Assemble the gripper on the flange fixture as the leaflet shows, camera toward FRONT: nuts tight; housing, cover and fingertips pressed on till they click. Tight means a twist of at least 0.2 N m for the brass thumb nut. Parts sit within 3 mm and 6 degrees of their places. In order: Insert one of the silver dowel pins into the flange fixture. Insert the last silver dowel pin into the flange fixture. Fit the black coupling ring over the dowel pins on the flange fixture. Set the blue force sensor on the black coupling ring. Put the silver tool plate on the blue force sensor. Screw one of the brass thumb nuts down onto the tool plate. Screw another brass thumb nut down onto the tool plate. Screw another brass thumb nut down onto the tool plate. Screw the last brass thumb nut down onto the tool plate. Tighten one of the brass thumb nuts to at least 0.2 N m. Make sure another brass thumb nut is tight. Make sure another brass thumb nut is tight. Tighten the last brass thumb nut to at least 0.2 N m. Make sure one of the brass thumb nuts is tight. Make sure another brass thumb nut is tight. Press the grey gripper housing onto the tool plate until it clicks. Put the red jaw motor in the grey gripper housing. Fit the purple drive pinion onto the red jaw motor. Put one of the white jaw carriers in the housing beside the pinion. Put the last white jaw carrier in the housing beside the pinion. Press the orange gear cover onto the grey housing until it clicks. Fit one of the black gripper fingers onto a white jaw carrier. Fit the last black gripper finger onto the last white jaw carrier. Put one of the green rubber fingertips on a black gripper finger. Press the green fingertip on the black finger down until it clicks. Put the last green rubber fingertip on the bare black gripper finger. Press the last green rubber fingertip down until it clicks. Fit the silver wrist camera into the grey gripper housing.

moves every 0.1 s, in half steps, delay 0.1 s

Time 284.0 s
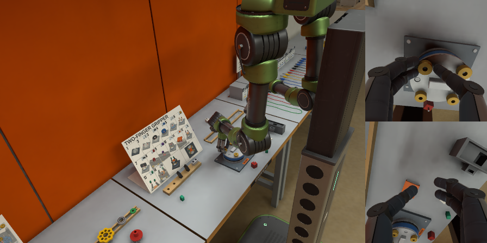C533 R579735605500600500599500485027t500477646i512521646m488522646e625661523 L530747549500600500559501581020t500519645i512482646m488482646e549663458

Lt500501500i500504500m500499500
Lt500501500
L502500499502510499500t500494498i500503499m500506498
L502500499502528499500t500482493i500511496m500515495
L502498499502544499500t500480491i500513494m500517494
L502498499500552500500t500479490i500516493m500518493
